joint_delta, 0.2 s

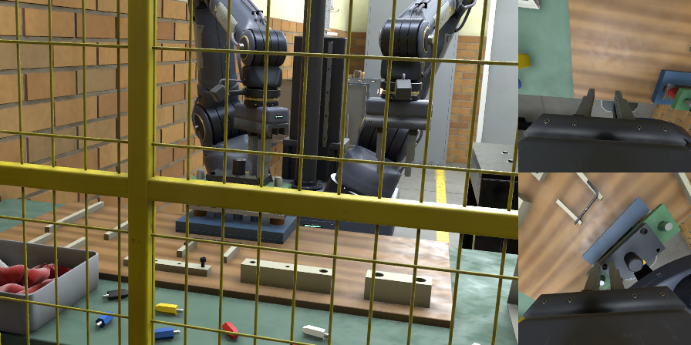R joints -42 32 -10 95 -12 65 80, 414 -7 139, 0 0 -100, -65 -76 0, 15. L joints -6 11 0 102 -21 70 14, 414 240 165, 0 0 -100, 0 -100 0, 37. Torso joints 480. Base. Camera 1566 296 376, -95 -25 -20, -26 96 4

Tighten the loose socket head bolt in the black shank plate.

R548499567499465507234500 B500500500
